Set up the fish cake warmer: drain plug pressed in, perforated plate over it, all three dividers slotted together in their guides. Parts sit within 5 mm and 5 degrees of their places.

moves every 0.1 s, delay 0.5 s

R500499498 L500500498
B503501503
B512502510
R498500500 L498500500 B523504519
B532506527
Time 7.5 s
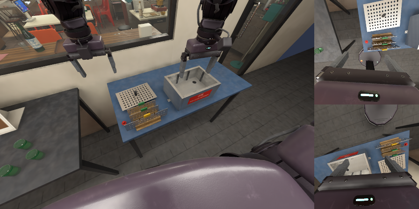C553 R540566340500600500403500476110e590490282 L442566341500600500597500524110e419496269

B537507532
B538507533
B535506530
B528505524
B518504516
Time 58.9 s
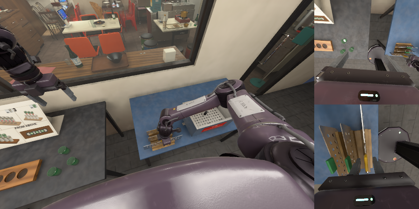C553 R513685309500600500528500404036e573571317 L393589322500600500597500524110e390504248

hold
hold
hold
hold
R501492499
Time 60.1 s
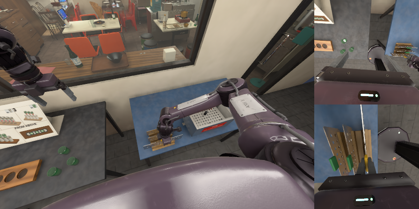C553 R513681309500600500528500404008e574570317 L393589322500600500597500524110e390504247

R501462499e505480501
R502463499e506478501
R506467502e509482498
R511473506e514479497
R518482512e516478494
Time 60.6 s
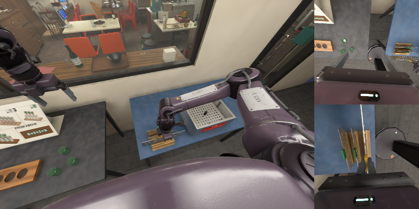C553 R513659309500600500528500404008e578558319 L393589322500600500597500524110e390504248

R525490517e522485490
R528495520e527492487
R530497522e526496486
R531498523e523496486
R531500522e521498486
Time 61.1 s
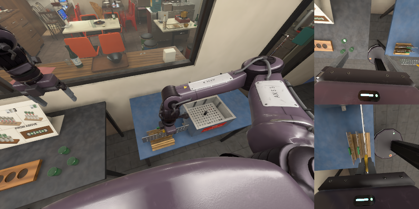C553 R516644311500600500528500404008e583549318 L393590322500600500597500524110e390504248

R530499521e520499486
R530498521e517500487
R531499521e514500488
R531499521e514500488
R531498523e511502490
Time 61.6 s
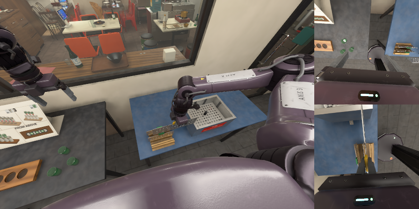C553 R532643323500600500528499404008e596544310 L393589322500600500597500524110e390504248

R530498523e509503492
R529499522e505500495
R529499521e504499496
R529498521e503499497
R530498522e500499500
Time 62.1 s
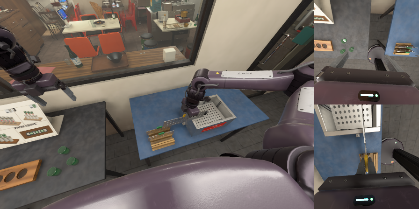C553 R549642336500600500528500404008e607543302 L393589322500600500597500524110e390504248

R530498522e498499502
R530498521
R530498521
R531498522
R530498522
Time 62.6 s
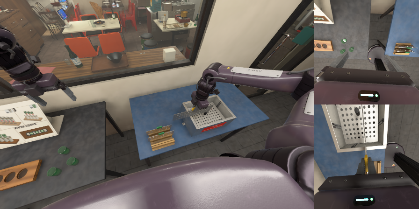C553 R565643348500600500528500404008e611544298 L393589322500600500597500524110e390504247

R529497522
R529497521
R528497519
R524499516
R519500514
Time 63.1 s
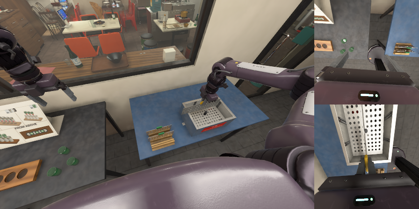C553 R584643363500600500528500404008e609544299 L393589322500600500597500524110e390504247

R511504508
R503507501
R500504498
R499499498
hold
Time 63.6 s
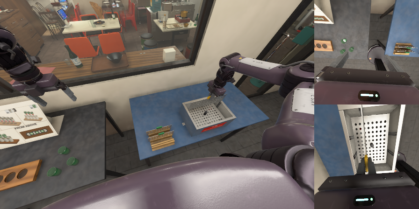C553 R598643373500600500528500404008e605545303 L393589322500600500597500524110e390504247

hold
hold
hold
R498497498
R497497497
